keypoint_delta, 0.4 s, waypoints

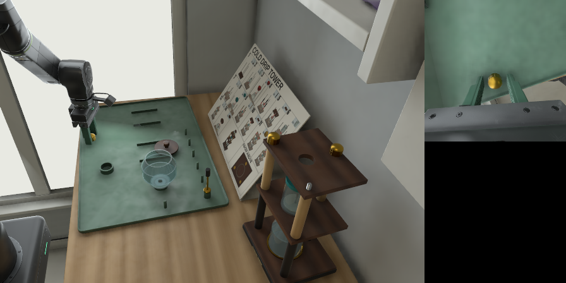R -369 716 907, 0 100 0, -5 0 -100, 41. Base. Camera 734, 2 62 78, 100 -3 0

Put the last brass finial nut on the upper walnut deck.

R499496500500501461504501541 B500500500
